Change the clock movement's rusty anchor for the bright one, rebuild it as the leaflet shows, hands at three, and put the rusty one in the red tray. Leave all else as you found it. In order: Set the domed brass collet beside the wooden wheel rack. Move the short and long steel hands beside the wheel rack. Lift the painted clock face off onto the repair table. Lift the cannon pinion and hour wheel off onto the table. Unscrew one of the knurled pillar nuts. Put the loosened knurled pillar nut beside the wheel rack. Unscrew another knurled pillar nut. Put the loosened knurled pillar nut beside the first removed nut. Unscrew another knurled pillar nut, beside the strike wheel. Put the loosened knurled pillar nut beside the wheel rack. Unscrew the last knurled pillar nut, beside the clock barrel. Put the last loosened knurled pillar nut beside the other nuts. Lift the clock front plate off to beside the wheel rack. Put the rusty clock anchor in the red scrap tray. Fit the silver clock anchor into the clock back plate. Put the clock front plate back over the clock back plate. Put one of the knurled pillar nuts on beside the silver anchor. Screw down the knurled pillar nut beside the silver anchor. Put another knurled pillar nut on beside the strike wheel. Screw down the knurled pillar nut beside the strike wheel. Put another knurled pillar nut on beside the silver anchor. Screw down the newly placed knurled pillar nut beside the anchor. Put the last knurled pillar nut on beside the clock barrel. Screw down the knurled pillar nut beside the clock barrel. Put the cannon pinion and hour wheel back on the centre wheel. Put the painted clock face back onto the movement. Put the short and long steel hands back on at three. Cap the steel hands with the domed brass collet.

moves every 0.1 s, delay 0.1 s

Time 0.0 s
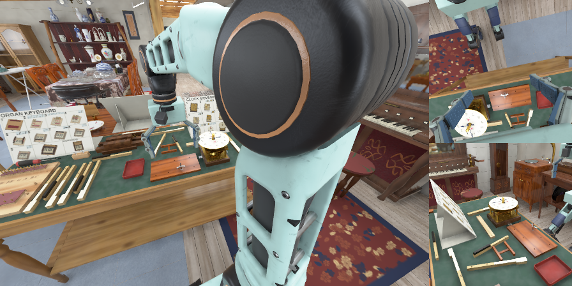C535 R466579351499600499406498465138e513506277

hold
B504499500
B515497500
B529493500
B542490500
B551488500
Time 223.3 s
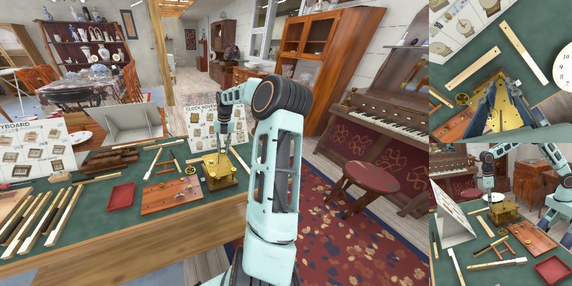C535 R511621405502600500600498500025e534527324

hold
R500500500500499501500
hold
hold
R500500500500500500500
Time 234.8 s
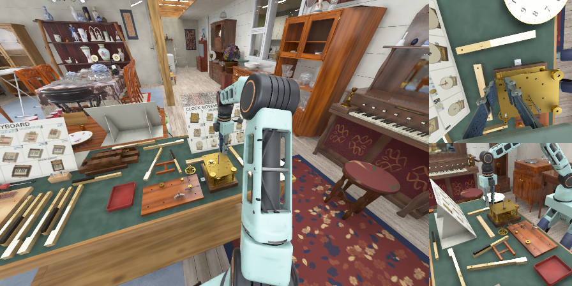C535 R511621406501600498546498411025e526525323

R500500500500460501500
R500500500500461500500
R500500500501461500500
R500500500501461500500
R500500500500462501500
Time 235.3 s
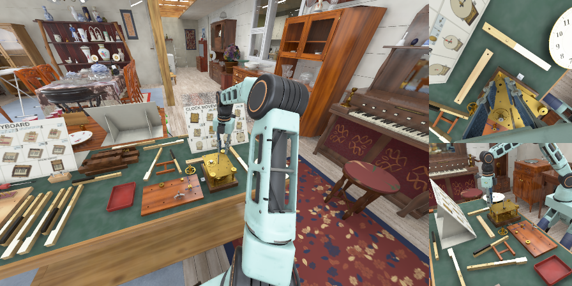C535 R510620405502600499594498467025e531526324

R500500500500462501500
R500500500500467501500
R500500500500482500500
hold
hold
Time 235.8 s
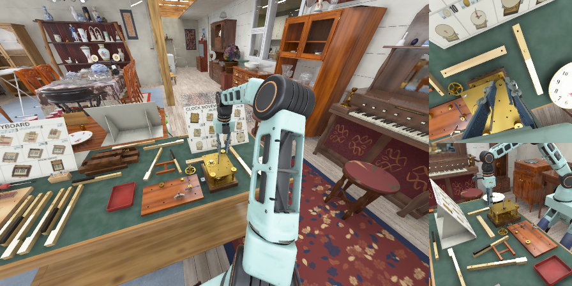C535 R511620405502600500598498519025e535527324

R500500500500500500500
hold
R500499500
Re504501500
R500498500
R500500500
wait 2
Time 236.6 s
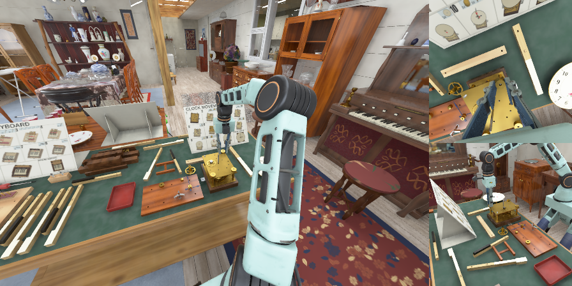C535 R511620405502600500598498519025e536528324

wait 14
R500500500500500500515
R500500500500500500514
hold
hold
hold
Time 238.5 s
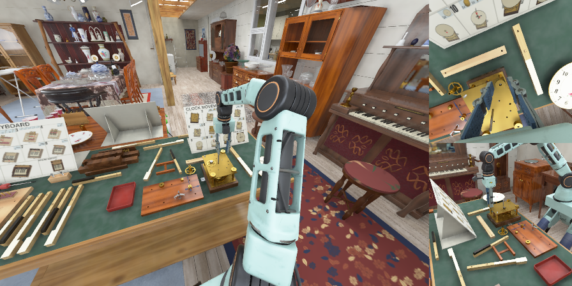C535 R511620405502600500598498519039e536528324

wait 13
R500499500
hold
hold
hold
R500500500500507500500
R500500500500519500500
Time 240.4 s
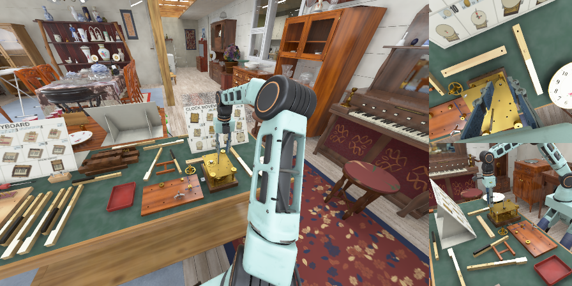C535 R511620405502600500598498519039e536528324

R500500500500527500500
R500500500500531500500
R500500500500531500500
R500500501500530500500
R500500501500530500500
